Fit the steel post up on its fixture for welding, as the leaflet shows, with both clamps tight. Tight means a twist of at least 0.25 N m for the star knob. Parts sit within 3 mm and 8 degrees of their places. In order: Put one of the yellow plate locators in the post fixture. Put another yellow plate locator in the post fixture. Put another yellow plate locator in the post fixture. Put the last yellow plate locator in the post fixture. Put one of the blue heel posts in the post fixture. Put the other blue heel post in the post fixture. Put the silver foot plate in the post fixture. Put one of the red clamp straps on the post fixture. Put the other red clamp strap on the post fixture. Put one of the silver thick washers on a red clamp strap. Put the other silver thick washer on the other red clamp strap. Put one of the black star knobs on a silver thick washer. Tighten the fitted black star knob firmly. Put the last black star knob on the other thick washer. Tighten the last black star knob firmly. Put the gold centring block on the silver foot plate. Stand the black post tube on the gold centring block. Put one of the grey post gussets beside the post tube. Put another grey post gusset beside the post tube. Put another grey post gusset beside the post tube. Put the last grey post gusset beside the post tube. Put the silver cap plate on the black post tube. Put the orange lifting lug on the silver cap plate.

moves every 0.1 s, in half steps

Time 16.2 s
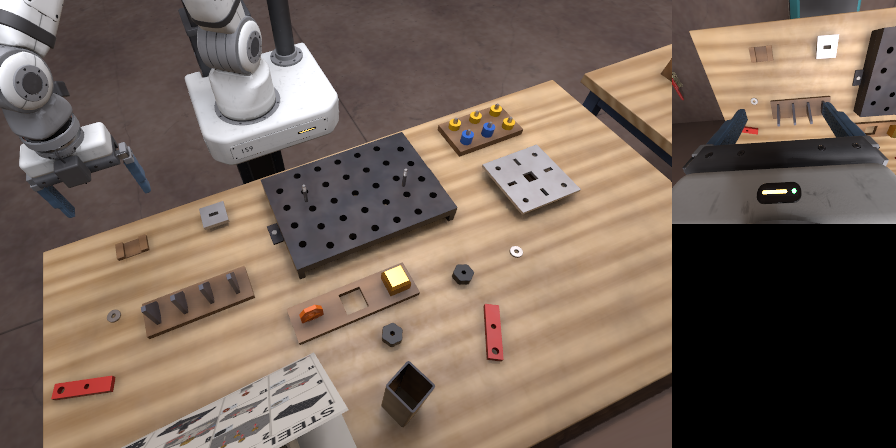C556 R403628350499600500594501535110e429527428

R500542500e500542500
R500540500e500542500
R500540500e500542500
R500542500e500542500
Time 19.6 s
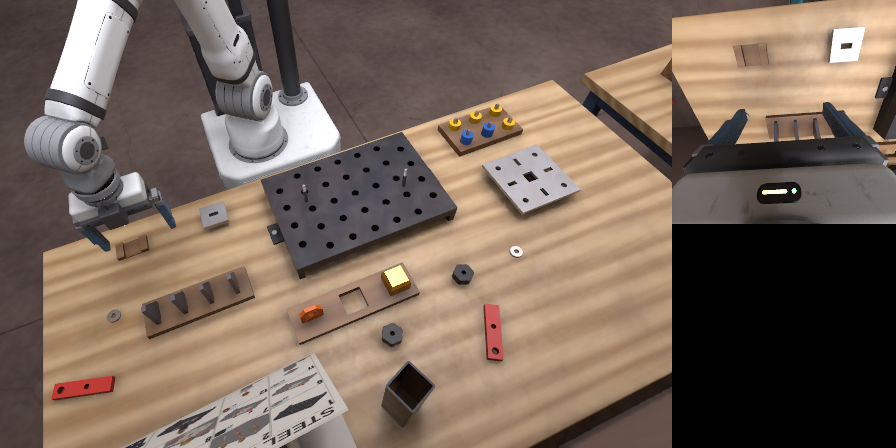C556 R403653350499600500593501536110e430560431

R535442516500496500460
R566458532500494500460
R595482546500490500460
R613498552500490500460
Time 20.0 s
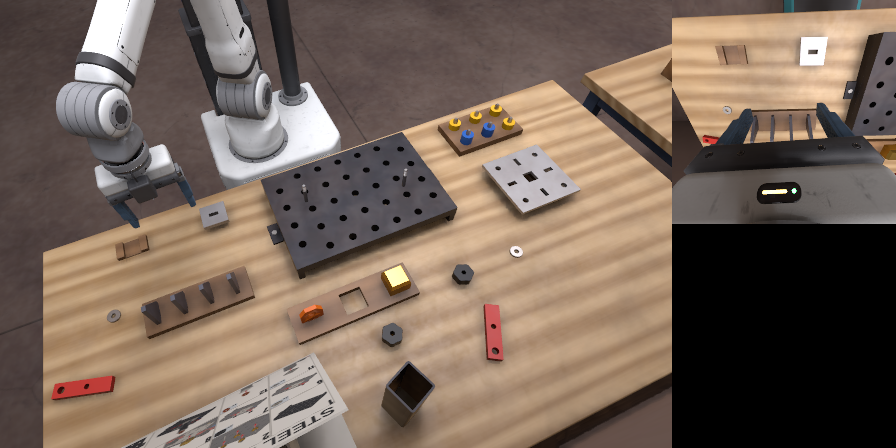C556 R419646358498600500591502541088e435557442

R617504554501490498460
R617506554501488498463
R618508555501488498500
R619506558501488498500
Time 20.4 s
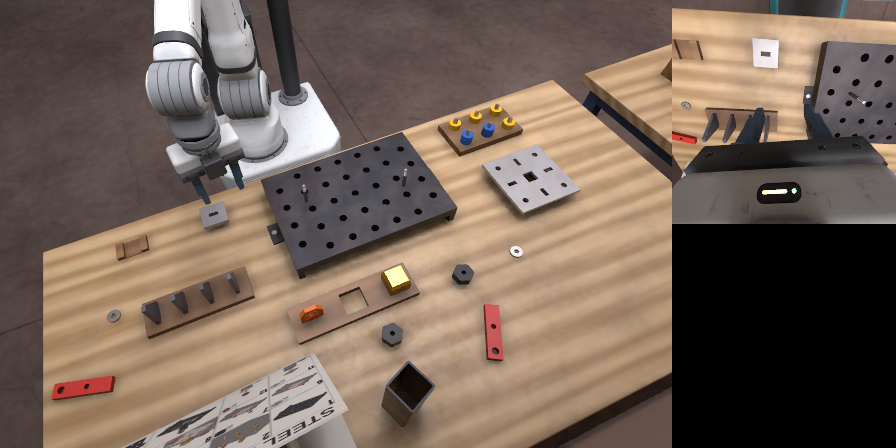C556 R445647369498600500588502548052e437557455

R619506558501486498500
R618506555501486498500
R618504553501486498500
R618504553501484498500
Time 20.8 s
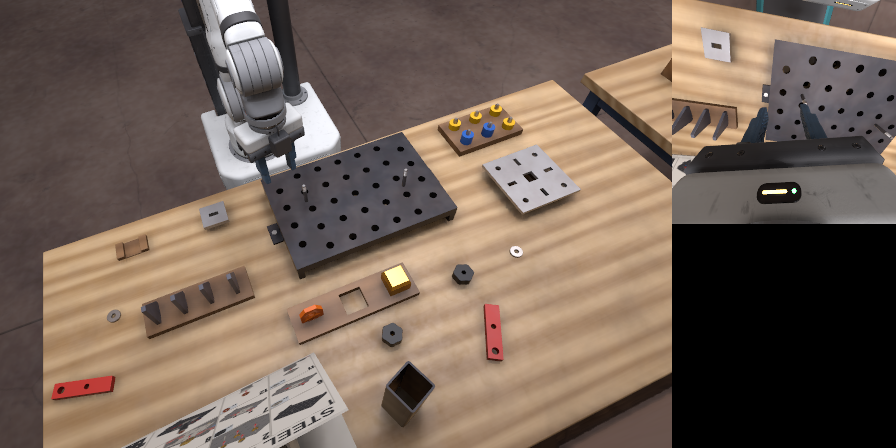C556 R470648381498600499582502557046e434557460

R618506553501484498500
R617508554502486497500
R618508555502486497500
R620508557500484497500
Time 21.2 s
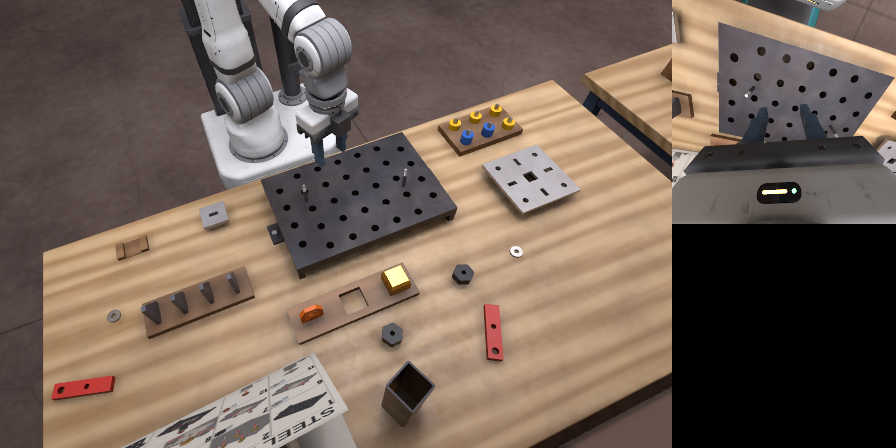C556 R495649393498600500575502566046e434557456

R621512555501484498500
R621510555501484498500
R623510556501484498500
R623510556501486498500
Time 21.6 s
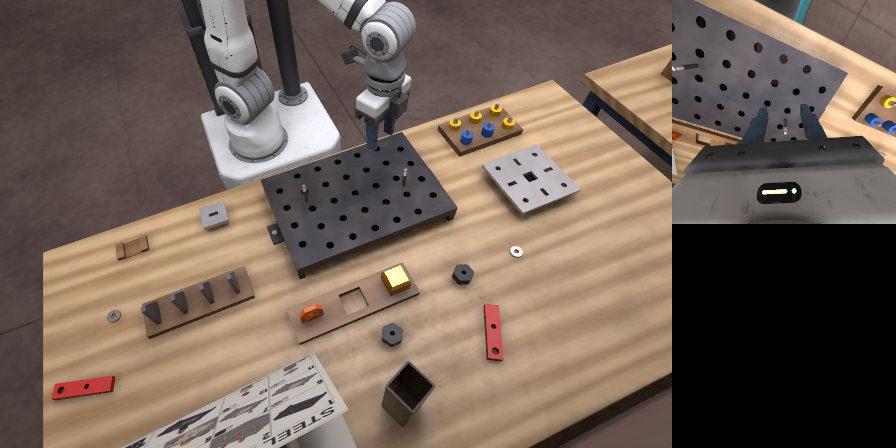C556 R520651405498600499567502574046e444557449

R620510554501486498500
R619508551502486497500
R619506551502486497500
R621506552501486498500
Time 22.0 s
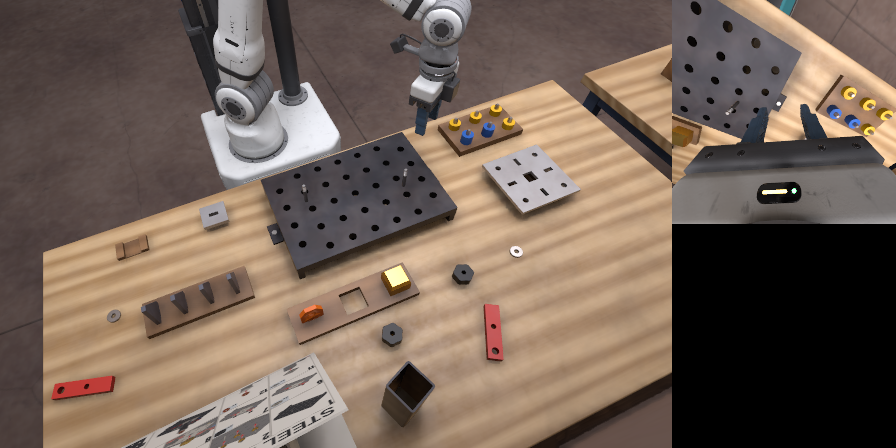C556 R545652416498600500559501581046e461560444

R621506555501486498500
R618506555501486498500
R620508554501488498500
R620508554501488498500
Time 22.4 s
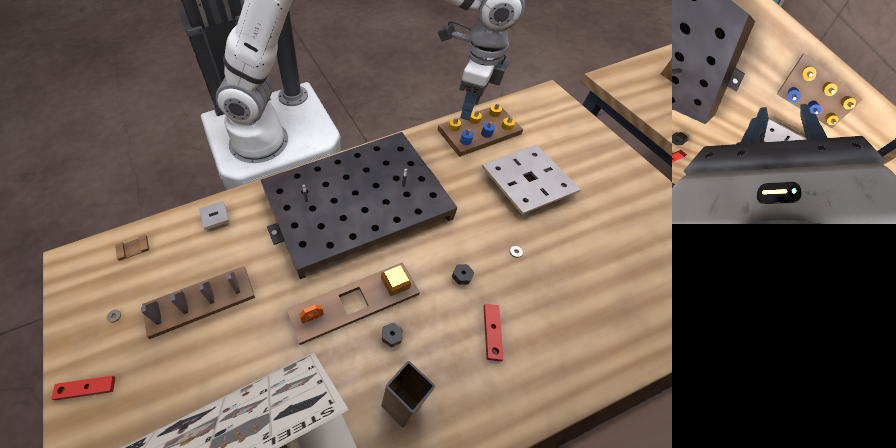C556 R571653427498600500551501586046e480567443

R618510553501488498500
R618514553500488497500
R613522552498490499500
R588548543500492500500
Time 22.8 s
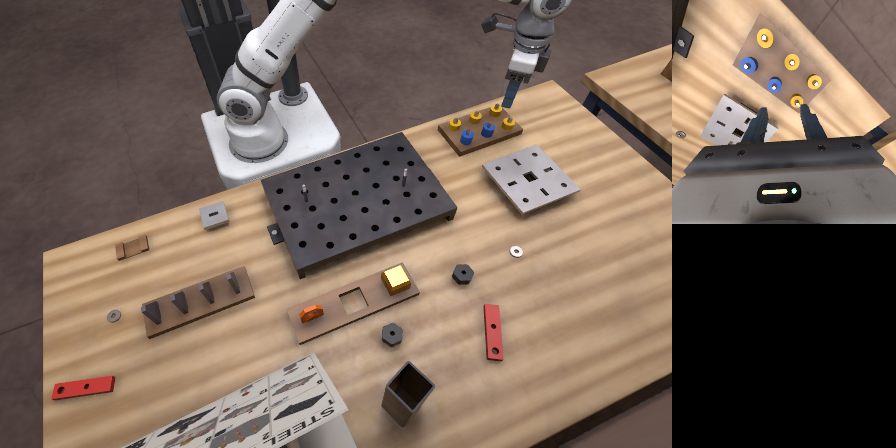C556 R594657438498600499544502590046e501580446

R557572527501492498500
R529566511
R511544506
R502524501
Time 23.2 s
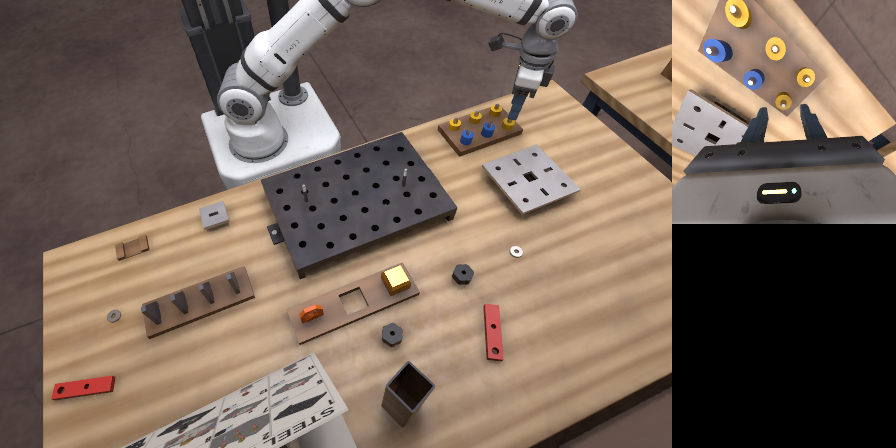C556 R600669441499600500541501591046e509588447

R498514499
R498508499
hold
R500502500
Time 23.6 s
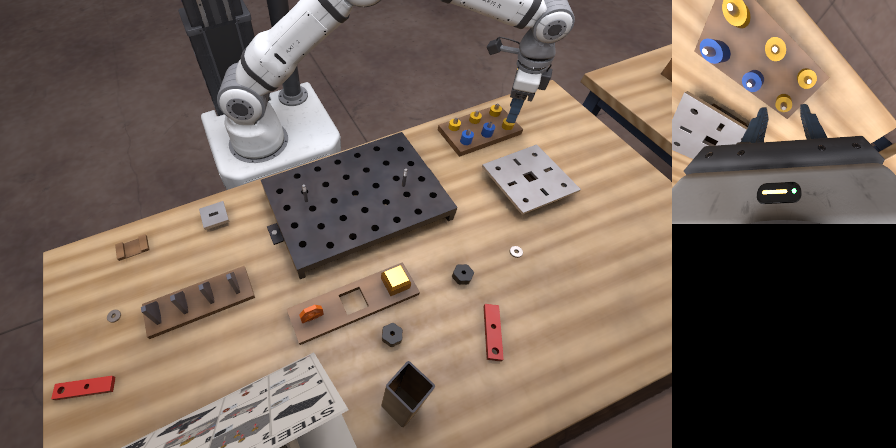C556 R600670441499600500541501591046e510588447

hold
hold
hold
R500512500
R500528500
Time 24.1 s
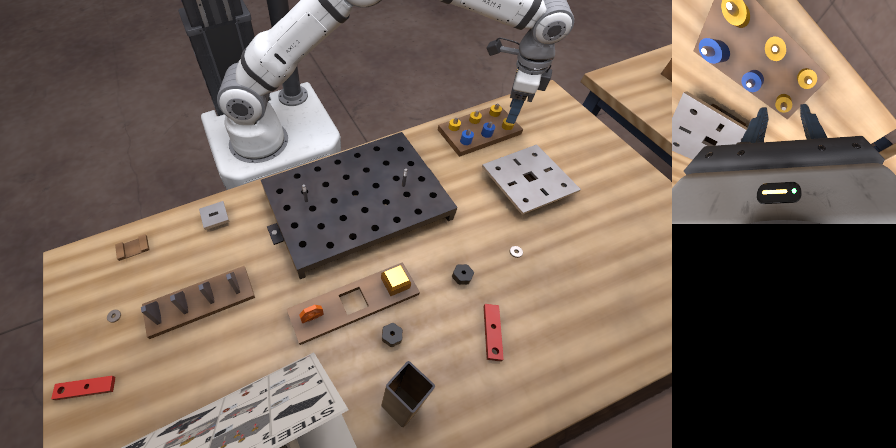C556 R600671441499600500541501591046e510588447

R502538501
R502538501
R500532500
R500522500
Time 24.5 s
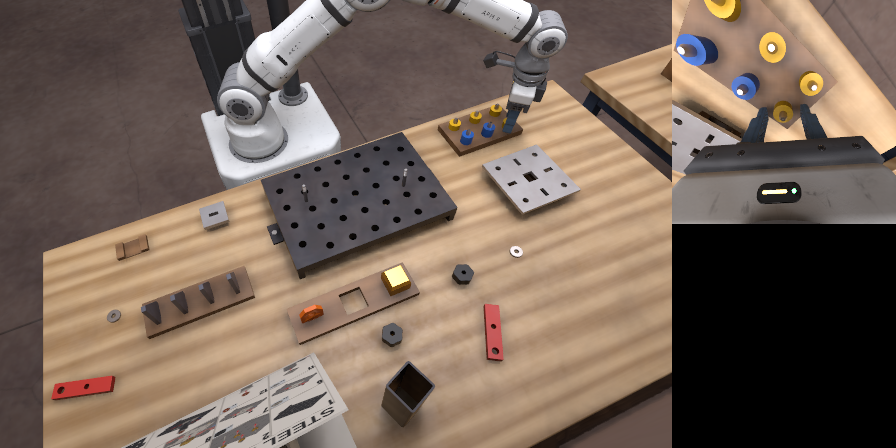C556 R600679441499600500541501591046e512590447

hold
R500502500
R500500500500500500460
R500500500500500500460
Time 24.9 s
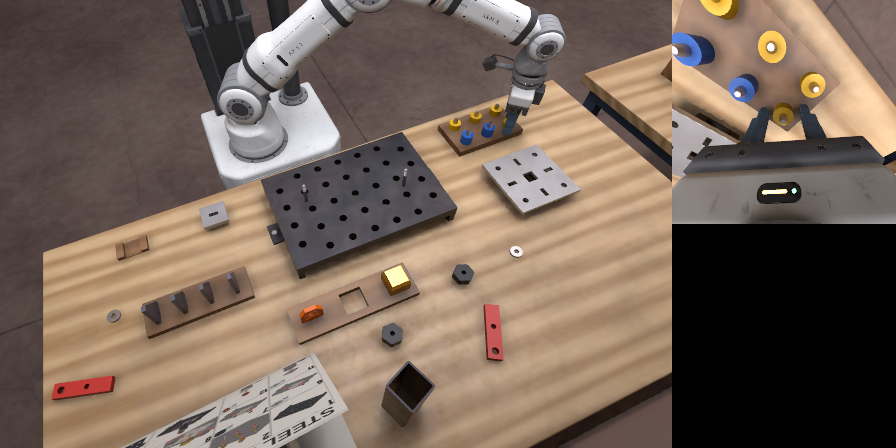C556 R600680441499600500541501591041e512591447

R500500500500500500460
R500500500500500500464
R500500500
hold
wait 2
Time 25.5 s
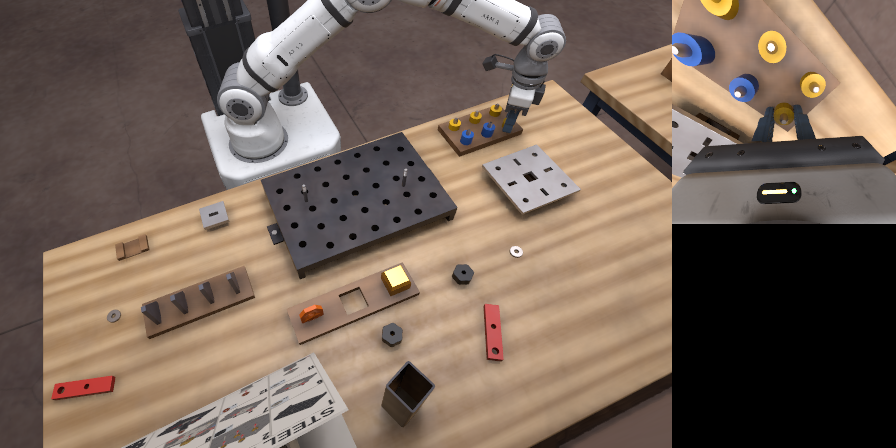C556 R600680441499600500541501591027e512591447

R500478500
R498454499
R489432494500502500500
R476426482500506500500
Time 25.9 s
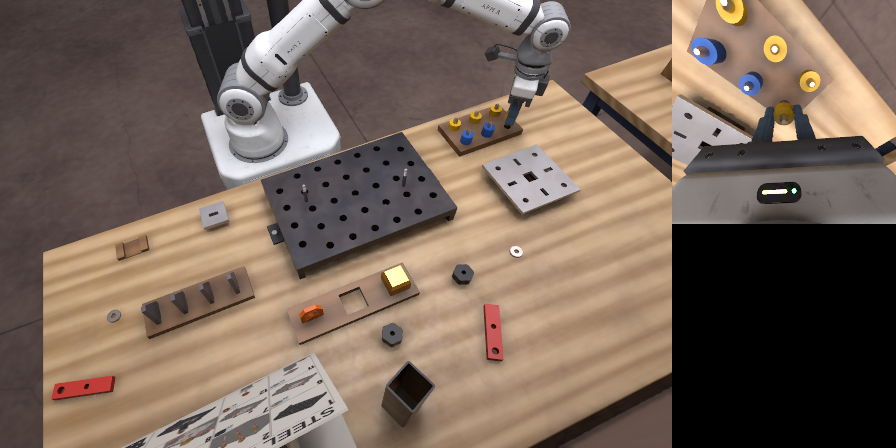C556 R599672440499600500542501591027e509588447

R450436463500510500500
R426454445502512501500
R410468431502514501500
R406476423499516502500
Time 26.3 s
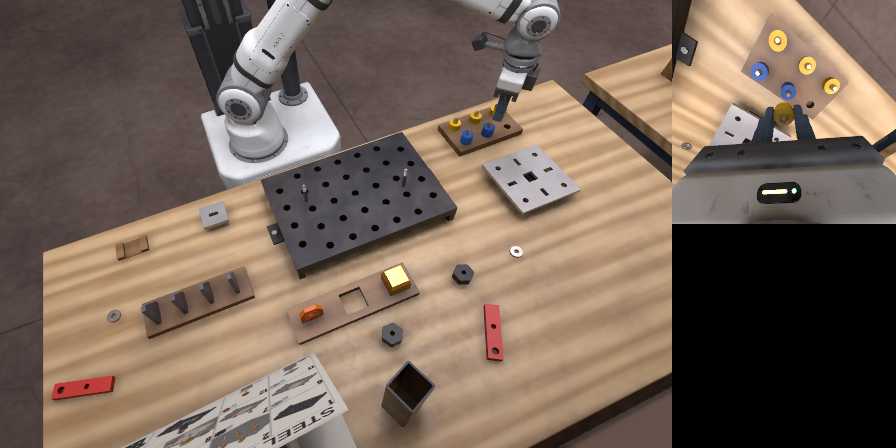C556 R585661430499600500549500587027e496577443

R401478422499518502500
R401480422499518502500
R400480423499520502500
R400480423499520502500
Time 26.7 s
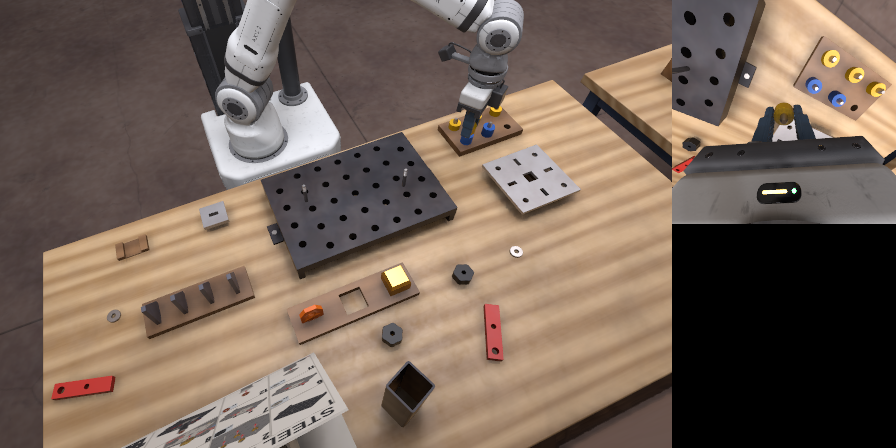C556 R564657413499600500561500579027e480567439

R400478423500520500500
R397480424500520500500
R396482423499518502500
R395484420499518502500
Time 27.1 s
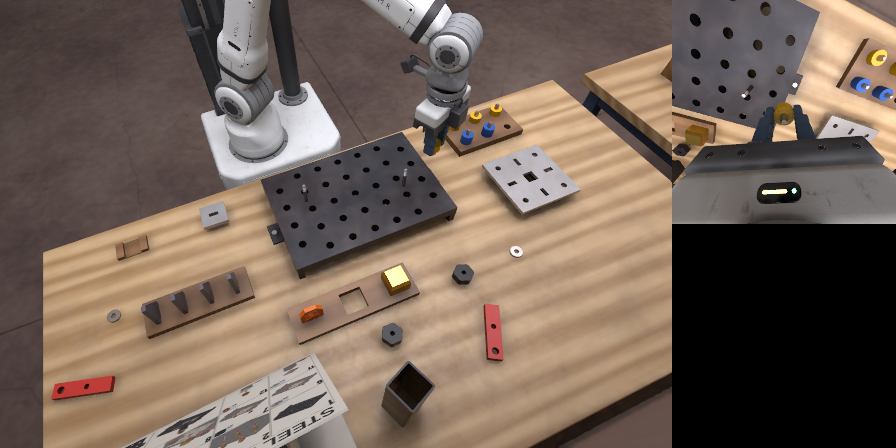C556 R542653397500600500572500570027e464562438

R398492422499516502500
R404504429499516502500
R429538445499514502500
R456570465499510502500
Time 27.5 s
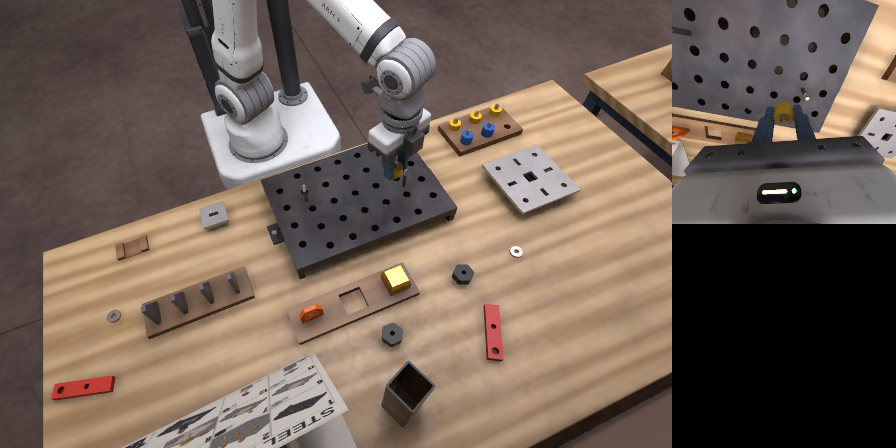C556 R522655382500600501579500561027e456560437

R481568481499506502500
R493542492
R500520497
R501512498
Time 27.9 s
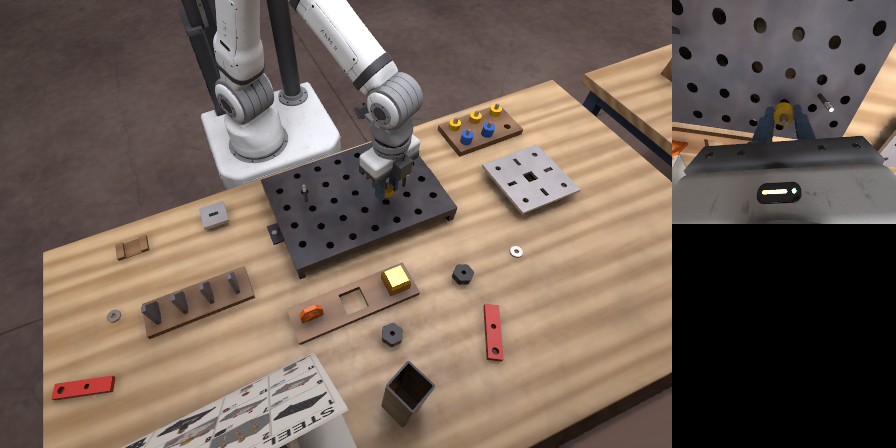C556 R520666380499600500581501559027e459561433

hold
R500502500
hold
R501500498
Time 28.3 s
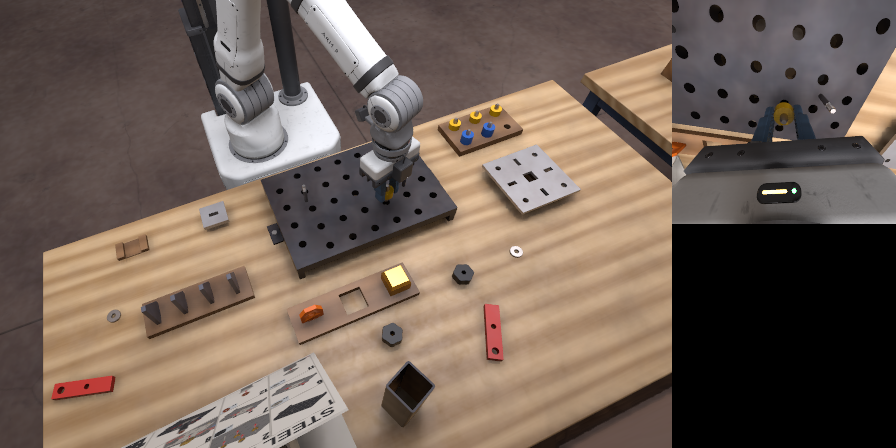C556 R520667380499600500581501559027e459561433

hold
R500500500
hold
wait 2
R500502500503500502500
